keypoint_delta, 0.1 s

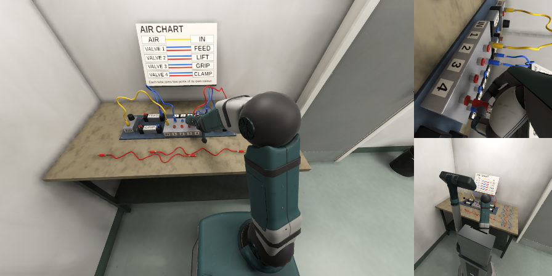R -59 543 608, 26 64 72, -94 0 34, 1, tips 18 35 106, 18 58 107, 7 45 62. Base. Head 0 49. Camera 1473, 0 75 66, 100 0 0

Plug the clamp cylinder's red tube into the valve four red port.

R500506499496500502504500498t504520489i505481486m500500500 B500500500 E500500
